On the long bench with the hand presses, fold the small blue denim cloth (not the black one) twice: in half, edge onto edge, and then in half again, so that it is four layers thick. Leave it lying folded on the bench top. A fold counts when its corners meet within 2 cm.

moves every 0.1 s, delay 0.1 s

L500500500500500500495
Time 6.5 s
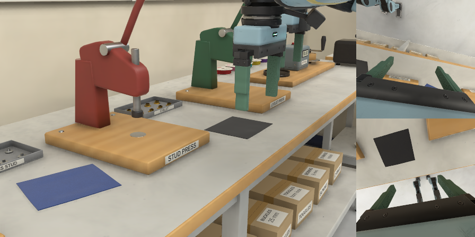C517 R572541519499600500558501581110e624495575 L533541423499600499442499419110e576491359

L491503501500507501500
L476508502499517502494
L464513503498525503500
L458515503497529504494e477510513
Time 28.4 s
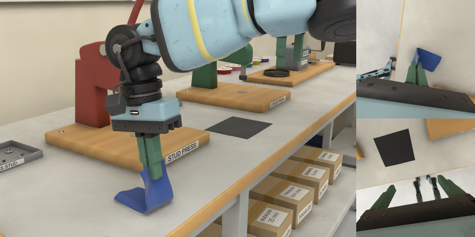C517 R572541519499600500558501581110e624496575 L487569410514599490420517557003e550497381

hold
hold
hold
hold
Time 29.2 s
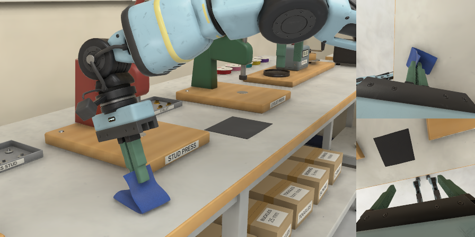C517 R572541519499600500558501581110e624495575 L481574414528593475431538562003e538499405

L494511505493501493500
hold
hold
L500499500500500500500
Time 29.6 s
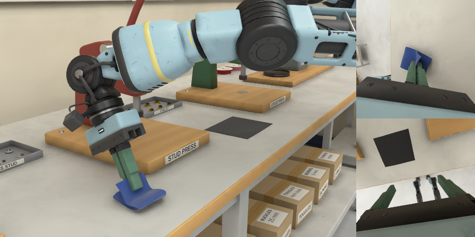C517 R572541519499600500558501581110e624495575 L479578417535588467436548560003e534512420

L500500500
hold
L499500500
L498499501500500500510
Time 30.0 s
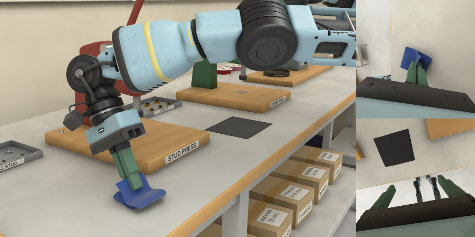C517 R572541519499600500558501581110e624495575 L479578417535587467436548560003e533512421

L497498503500500500508
L496497504500500500509
L494490506503500503500
L491482509507500508515
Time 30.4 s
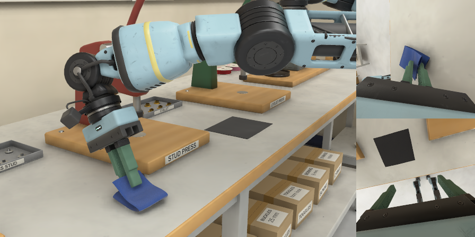C517 R572541519499600500558501581110e624496575 L477577419534589468435547561021e533513422

L496478508509500510500
L507481506509500509500
L513484505509500509500
L514484506509500509531
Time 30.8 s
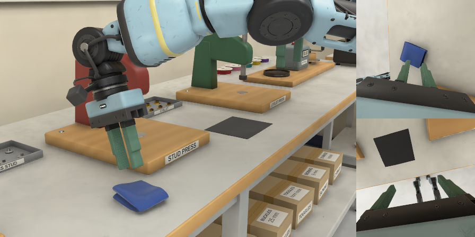C517 R572541519499600500558501581110e624496575 L479568421521596480430529565029e538497407

L519482507510500510500
L525479509511500511500e529487443
L522483508509500509500e524498454
L510492504505500504500
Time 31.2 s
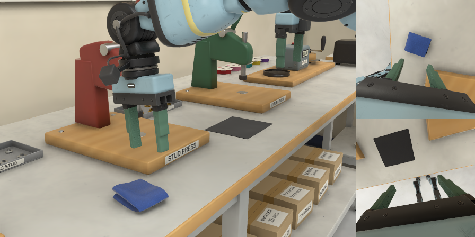C517 R572541519499600500558501581110e624496575 L487559424505600494427508568060e549491386

L502499501
L499500501
hold
L501500500500501500492
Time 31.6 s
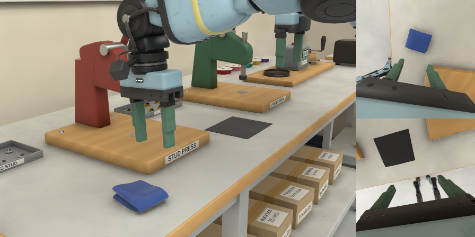C517 R572541519499600500558501581110e624496575 L488559424505600495427507568060e549491385

L498510495501502501500
L493527487503503503489
L491538482503504503500
L493538483503504503500
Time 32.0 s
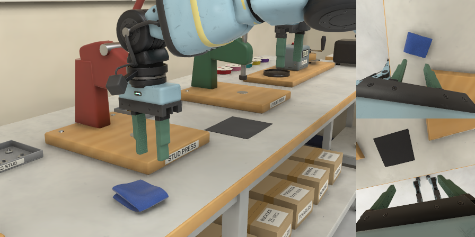C517 R572541519499600500558501581110e624496575 L486569420502600498430503571044e549496382

L495532489
L498524496501501501500
L499517500
L500513500
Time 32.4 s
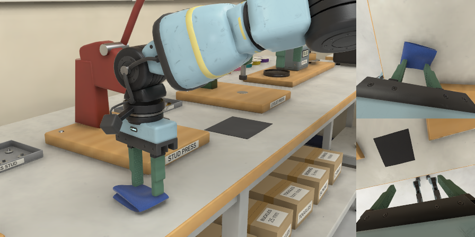C517 R572541519499600500558501581110e624496575 L484579417500600500431500573044e549501381

L500509499
hold
L500507499
hold
